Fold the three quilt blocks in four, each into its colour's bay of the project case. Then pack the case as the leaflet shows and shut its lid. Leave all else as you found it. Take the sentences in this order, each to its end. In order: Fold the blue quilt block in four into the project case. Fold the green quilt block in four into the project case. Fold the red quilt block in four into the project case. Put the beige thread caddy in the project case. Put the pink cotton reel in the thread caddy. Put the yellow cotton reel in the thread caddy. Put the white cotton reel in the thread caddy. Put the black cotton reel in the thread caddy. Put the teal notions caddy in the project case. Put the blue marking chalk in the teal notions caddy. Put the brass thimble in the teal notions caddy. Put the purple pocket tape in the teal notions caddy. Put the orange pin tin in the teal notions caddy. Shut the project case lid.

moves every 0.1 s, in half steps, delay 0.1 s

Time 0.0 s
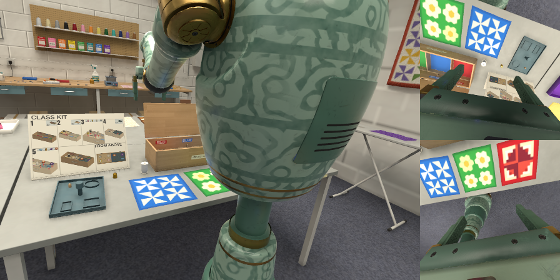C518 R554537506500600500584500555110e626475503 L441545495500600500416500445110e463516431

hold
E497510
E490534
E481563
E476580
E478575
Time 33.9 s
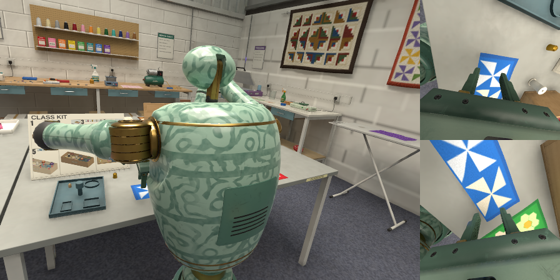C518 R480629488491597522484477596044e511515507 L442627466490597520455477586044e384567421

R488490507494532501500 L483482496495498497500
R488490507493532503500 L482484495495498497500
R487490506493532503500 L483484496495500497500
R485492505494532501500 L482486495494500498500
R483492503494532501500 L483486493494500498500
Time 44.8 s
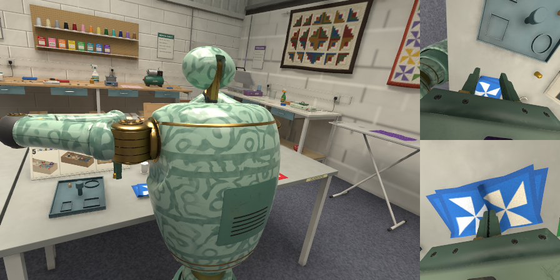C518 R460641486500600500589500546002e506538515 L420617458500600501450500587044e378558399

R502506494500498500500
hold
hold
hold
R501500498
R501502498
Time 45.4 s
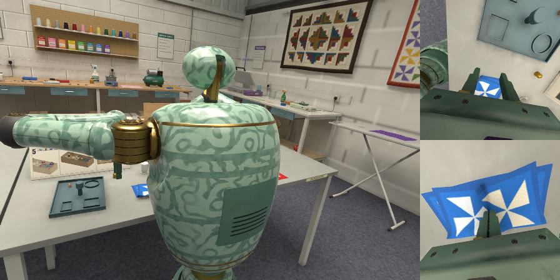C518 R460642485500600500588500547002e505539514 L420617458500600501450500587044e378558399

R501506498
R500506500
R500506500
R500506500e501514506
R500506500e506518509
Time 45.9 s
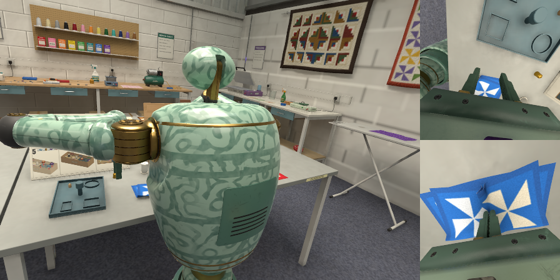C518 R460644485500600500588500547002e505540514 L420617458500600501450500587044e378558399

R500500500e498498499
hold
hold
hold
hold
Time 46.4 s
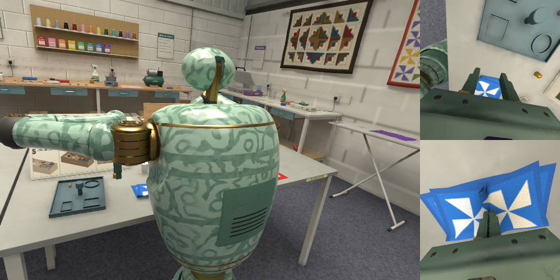C518 R460644485500600500588500547002e505540515 L420617458500600501450499587044e377558399

hold
R501500498500500500514
R503500499500500500506
hold
hold
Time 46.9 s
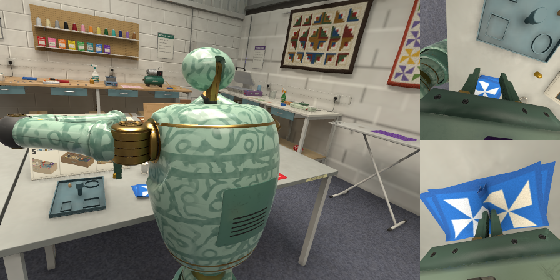C518 R461644485500600500588500547006e505540515 L420617458500600501450499587044e377558399

R500500500500500500506
hold
R500502500
hold
R501502498500500500507
hold
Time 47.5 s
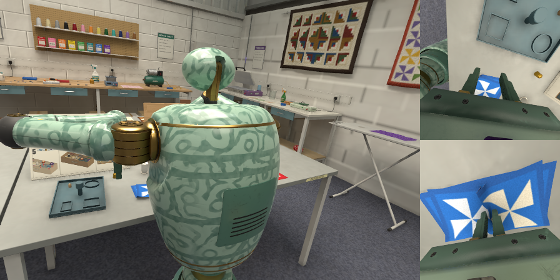C518 R460644485500600500588500547012e505540515 L420617458500600501450499587044e377558399

R501502498500500500506
hold
R502504501500500500506
hold
R503502499498500499506
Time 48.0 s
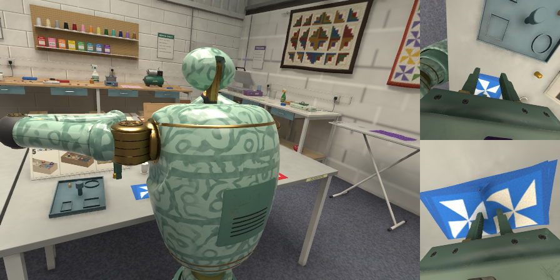C518 R460644485500600500588500547030e505540515 L420617458500600501450500587044e377558399

hold
R500502500500500500507
hold
R502504501500500500506
hold
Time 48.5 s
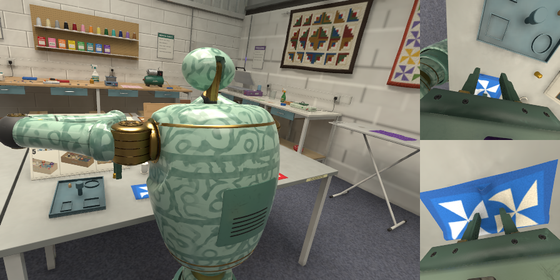C518 R460644485500600500588500547042e505540515 L420617458500600501450499587044e377558399

R503502499
hold
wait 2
R500494500 L497500505500508500505
R500486500500500500505 L494500513500516500500
R500476500 L490500519500524500500
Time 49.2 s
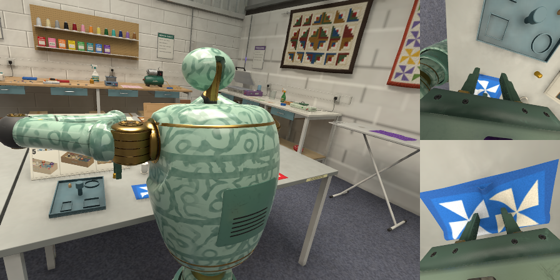C518 R461644485500600500588500547048e505540515 L420617458500600501452500588049e377558399

R500472500 L486500525499530502500
R501476498502500501497 L488500526500534500500
R502484497505500503500 L491500525498534499500
R503488495508500503500 L492502523498534499500
R504490493506500502500 L492502523498534499500
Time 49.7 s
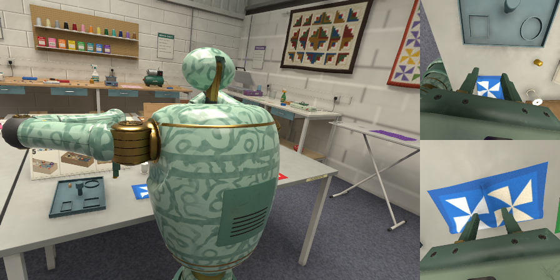C518 R461638485499600501588500547050e506535514 L417617464501600499478501597049e378560403

R507492490505500503500 L491500525499534497500
R508492488505500503500 L492500526499534497500
R509492487508500503500 L494502524498534499500
R509492487508502503500e492490490 L496502524498534499500
R509494487505500503500e496498495 L497502522499534497500
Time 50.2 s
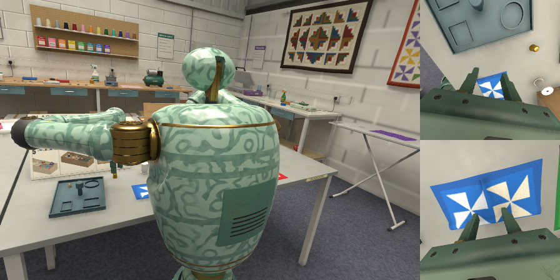C518 R462636482496600507588500547050e504530510 L415618471502600497510503599049e379562409

R507496486505500503500e497500498 L499502523499534497500
R507498486507500504500e493498493 L502504523499534497500
R506496487507500504500 L503502521500534500500
R506496487505500503500 L504502519500534500500
R507498490506500502500e495504497 L507504519499534497500
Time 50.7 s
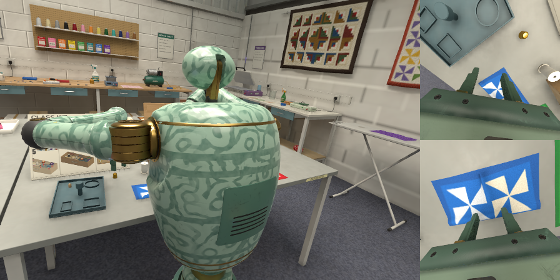C518 R464635479493599513589500546050e503529509 L414619477503600495541504591049e381564415

R504500493e498512506 L513506520499532494500
R503500495e502512508 L519508522497532493500
R502498494 L528508526496534495500
R504500493 L533514526496534495500
R503498495 L537516531497532493500
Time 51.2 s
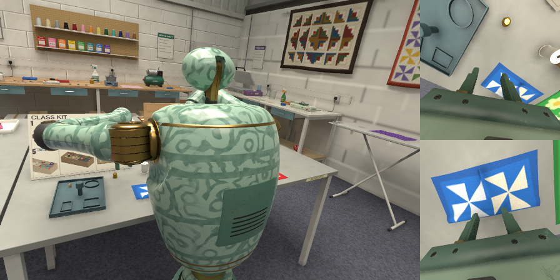C518 R465635477492598516589500546050e502531509 L418621483505599491567503574049e384568423

R503498495 L543518533497532493500
R503500495 L547518534497534493500
L552520534497532493500
L557520533498520496500
R501498498 L564522530501510498500
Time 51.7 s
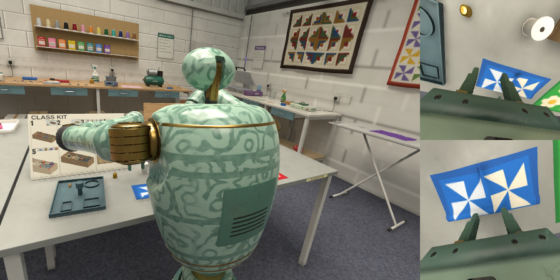C518 R465635476492598516589500546050e502530508 L430626492508599485587500550049e393573436

L575524528
L581524527
L574522522
L555516515
L531508508
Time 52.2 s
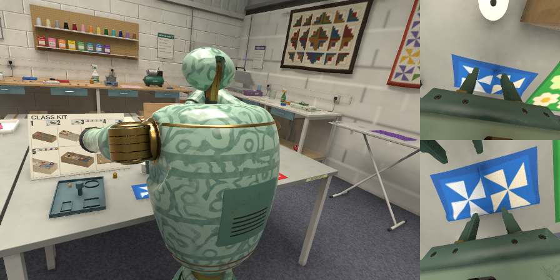C518 R466634476492598516589500546050e502530508 L449632500508598485589500546049e405578447

L511502502500500500500
hold
hold
hold
hold
R500510500500500500503 L499510497497500498500
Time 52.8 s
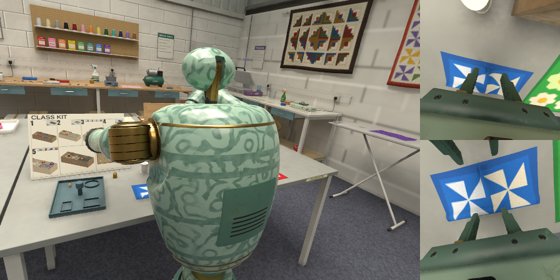C518 R465634476492598516589500546050e502530508 L453634501508598485589500546049e407578449

R501518503 L502520494493500496503
R499522504499500502495e499524509 L504526493492500495500
R499520504499500502493e501530513 L504526493492500497494
R501522503e499528509 L503526495492500497500
R499520502e496522502 L502524494493500496500
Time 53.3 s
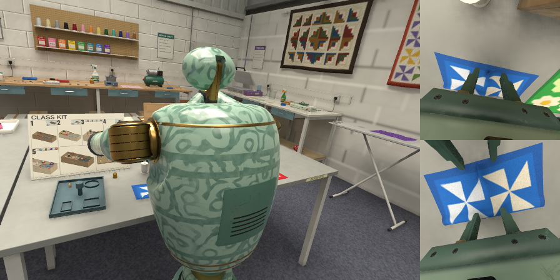C518 R465640477492599515589500546046e502535510 L453639499511597478589500546046e409581449

R499512502502500501500e497512501 L501514496
L501504498498500499500
R501500498
L500498500
hold
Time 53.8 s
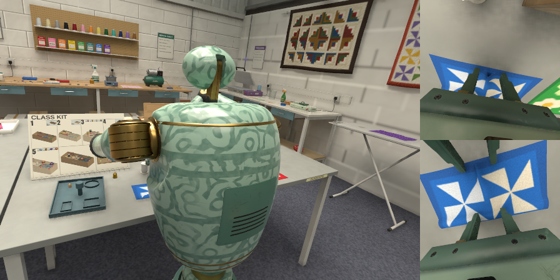C518 R465642477492598516589500546046e501538510 L453642499513596475589500546046e411583449

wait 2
L500500500
R502500497e503510507 L499502502
R502504497e505518511 L499504502
R501506498e505520511 L500504500
R500504500e504516508 L501504498
R501504498 L501504498
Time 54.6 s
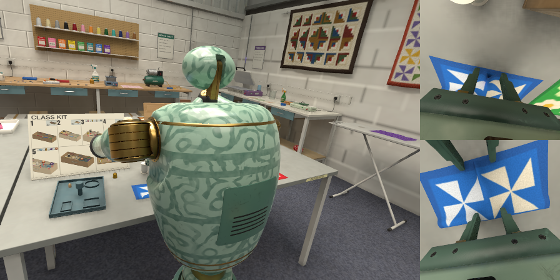C518 R465643477491598516589500546046e502541512 L453643499513596476589500546046e411583449

R501504498 L500504500
R501506498 L500504500
R500498500 L500500500
hold
hold
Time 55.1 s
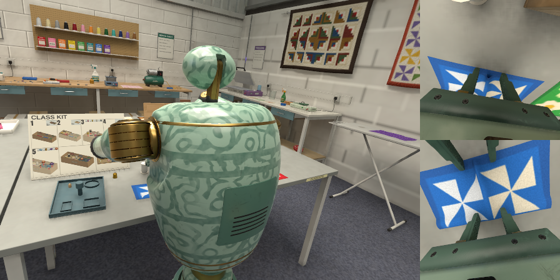C518 R465643477492598516589500546046e502542512 L453644499513596475589500546046e412584449

R501500498 L501500498
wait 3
R501500498
R500502500 L501502498
R500504500 L501504498
R500504500
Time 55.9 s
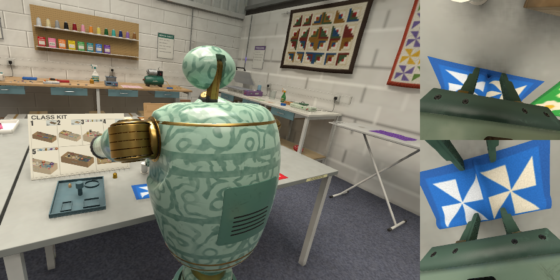C518 R465644477492598516589500546046e502542512 L453644499513596476589500546046e412584449

R500506500
R500506500500500500492 L501504498500500500490
R500504500 L501504498500500500490
L501504498500500500495
L501504498500500500504
hold
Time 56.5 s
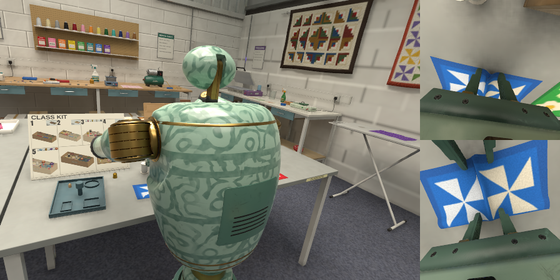C518 R465644477492598516589500546038e502542512 L453644499512596476589500546037e412584449

hold
R502504501500500500495 L499506497501498498492
hold
R500504500 L501504498498500499500
hold
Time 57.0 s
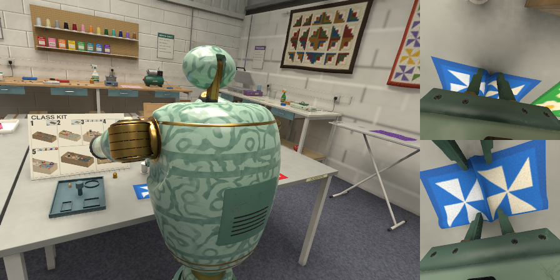C518 R465644477491598516589500546033e502542512 L453644499513596476588500547032e411584449

R500504500500500500493 L501504498500500500495
hold
R502504501500500500495 L500504500501500498494
hold
R500504500500500500494 L501506498500500500494
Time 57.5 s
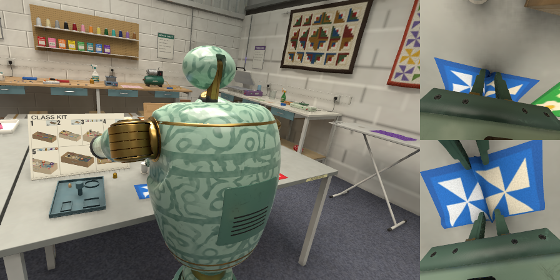C518 R465644477491598516589500546021e502542512 L453644499513596476589500546021e411584449

hold
R500504500500500500494 L503504499500500500494
hold
R500504500500500500497 L500504500499500497496
hold
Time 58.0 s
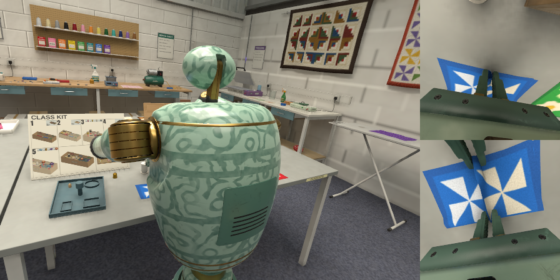C518 R465644477491598516589500546005e502542512 L453644499512596476589500547005e411584449

R500504500500500500495 L500506500500500500495
hold
hold
L498504499
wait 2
R502496501 L500494500
R502484501 L500482500
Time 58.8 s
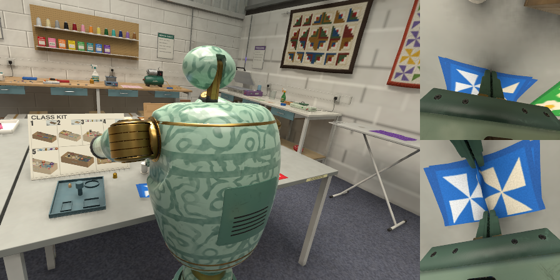C518 R465644477491598516589500546002e502542512 L453644499513596476589500546002e411584449

R500466500 L501466498
R501452498 L501454498
R501450498 L501450498
R498452499 L501452498
R498452499 L499452497
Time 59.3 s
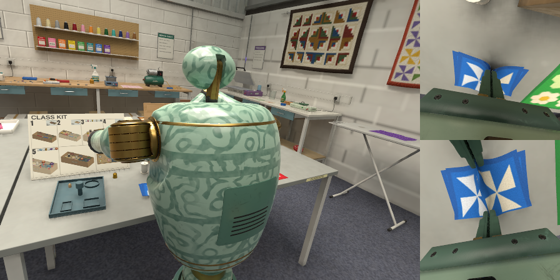C518 R465635477491598516589501546002e504535512 L453635499513596476589500546002e409578450

R501450498 L501450498
R501448498 L500448500
R500450500 L500450500
R500450500 L500450500
R500452500 L500452500
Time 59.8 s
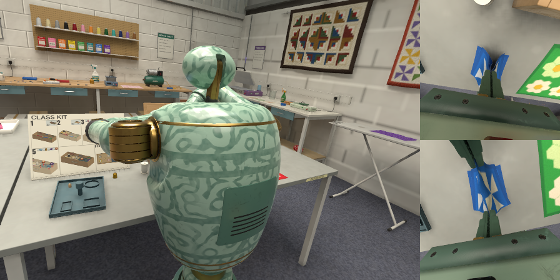C518 R465621477491598516589501546002e509525512 L453621499513596476589500546002e407569451

R501462498 L500460500
R501474498 L501472498
R502486501 L501484498
R500494500
hold
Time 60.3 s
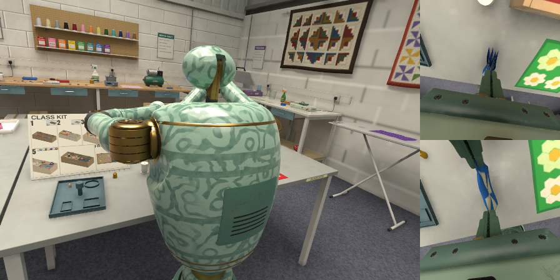C518 R465613477491598516589500546002e512519511 L453612499513596476589500546002e406563452

hold
hold
hold
hold
hold
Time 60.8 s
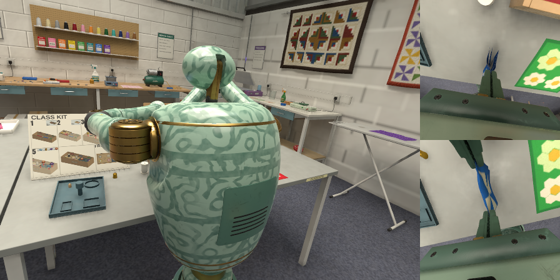C518 R465612477491598516589500546002e512519511 L453612499513596476589500546002e406562452

hold
hold
hold
hold
hold
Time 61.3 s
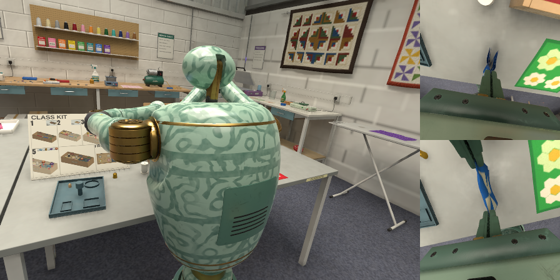C518 R465613477491598516589500546002e512519511 L453612499513596476589500546002e406562452

hold
hold
hold
hold
R502498501 L500498500500498500500
R503494502500494500500 L498494499500494500500
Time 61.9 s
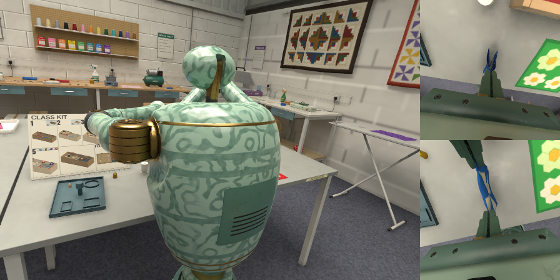C518 R465613477491598516589500546002e512519511 L453612499513596476589500547002e406563452

R505490503500488500500 L497490498500488500500
R507482507500480500500 L494484498500480500500
R510478511500474500500 L492478497500474500500
R510476514500472500500 L491476496500472500500
R510478514500470500500 L491476496500470500500
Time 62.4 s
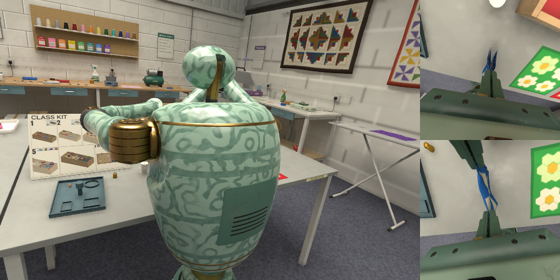C518 R467609479489598514580501560002e517518514 L452608498517596478580500560002e404560450

R508478513500470500500 L491476496500470500500
R507478514500472500500 L492476497500472500500
R507478514501472498500 L495478497498472499500
R506478516501470498500 L495478497498472499500
R506480516500470500500 L493478496500470500500
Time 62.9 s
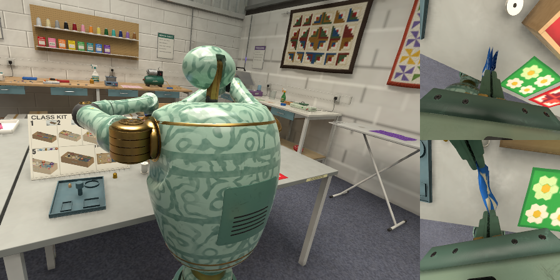C518 R469603483486598511561500579002e526519520 L449603498522596483561500580002e399555446

R505480518500472500500 L492478497500470500500
R505480518500472500500 L494478498500472500500
R506478520500472500500 L495478497500472500500
R506478520500472500500 L495480497500470500500
R505478522500472500500 L495478497500470500500
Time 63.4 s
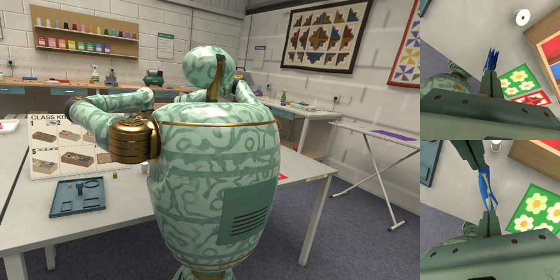C518 R470597488483598506538501593002e534521525 L448597497525596490537500593002e396551442

R502480523500470500500 L495480497500472500500
R502482523500470500500 L497480498500472500500
R499482523502472501500 L494482498500472500500
R499482523500472500500 L494482498500472500500
R497482522500470500500 L496482499500470500500
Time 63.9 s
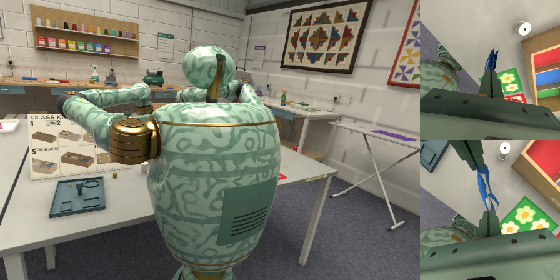C518 R471592494482598502511500599002e542525528 L446592497527596497511500599002e393546438

R496484524500470500500 L497484501500470500500
R495486523500472500500 L497486501500472500500
R495488523501472498500 L497486501500472500500
R494486524502472501500 L497486501500470500500
R492486523502472501500 L497486501500470500500
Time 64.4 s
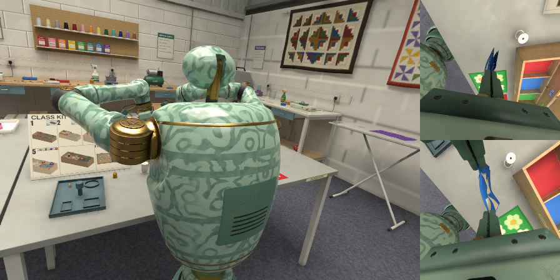C518 R469588501483598497484501599002e545529531 L445588497527596505484500599002e391542434

R492488523500472500500 L497488501500472500500
R489490524500470500500 L497488501500472500500
R488492526500470500500 L497490501500472500500
R488490526502472501500 L499492502500472500500
R491492521500478500500 L499492502500476500500
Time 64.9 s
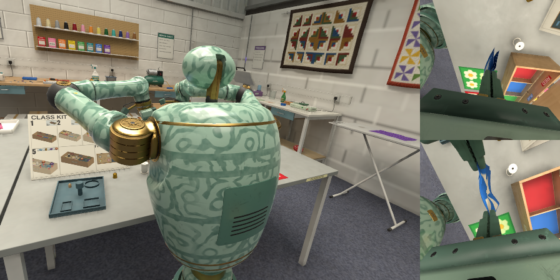C518 R466586508484598492458501591002e545533532 L444585498525596511458500591002e390538432

R493496514500484500500 L499494502500484500500
R496498507 L498496499500492500500
hold
hold
hold
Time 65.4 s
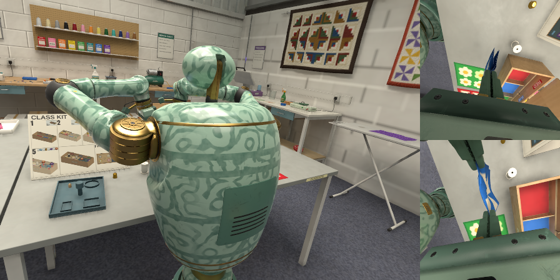C518 R465585510485598490450501586002e544535532 L444584498523596514449500586002e390536431

R500498500500498500500
hold
B500497500
R501500498 B501490500
B502479500
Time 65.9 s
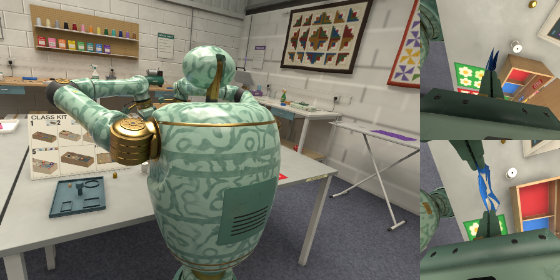C518 R465585511485598490449501586002e544535532 L444584498524596514449500586002e391536431

B503468500
B504458500
B504450500
B505444501
B505440501
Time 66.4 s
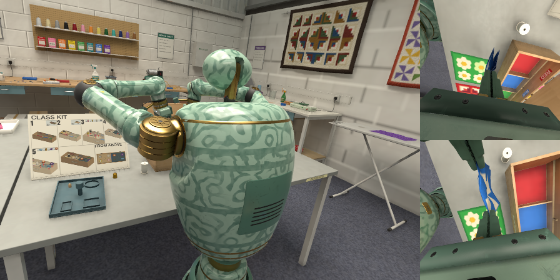C518 R482585524485598490449501586002e558535544 L461584511524596514449500586002e405536442

B505437500
B505437500
B506440500
B505445500
L498500499 B504451500
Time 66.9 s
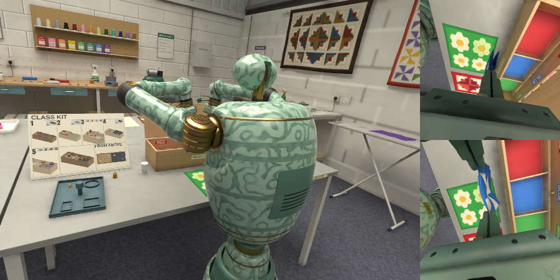C518 R508585544485598490449501586002e584535564 L487584532523596514449500586002e431536462

B504459500
B503469500
B502481500
B501492500
hold
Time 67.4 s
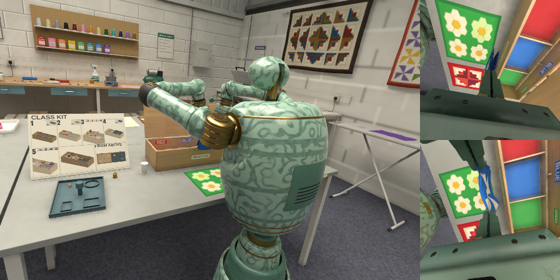C518 R521585555485598490449501586002e599535576 L500585542523596514449500586002e446536474

hold
hold
hold
hold
hold
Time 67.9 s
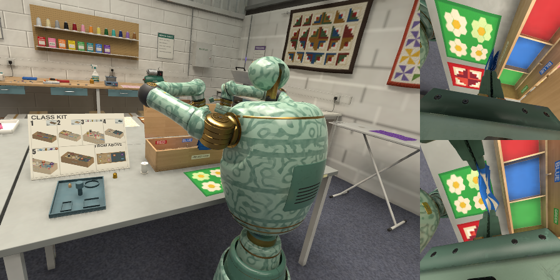C518 R521585555485598490449501586002e599535576 L500585542523596514449500586002e446536475

hold
hold
hold
hold
hold
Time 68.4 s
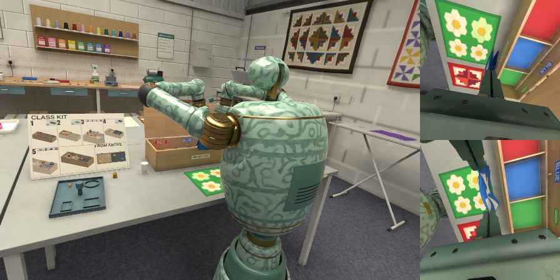C518 R521585554485598490449501586002e599535576 L500585542523596514449500586002e446536475

hold
R493500510 L491498511
R483500522502500501500 L482498524502500501500
R470500538503500502500 L472500539503500502500
R464498548505500503500 L465498549505500503500
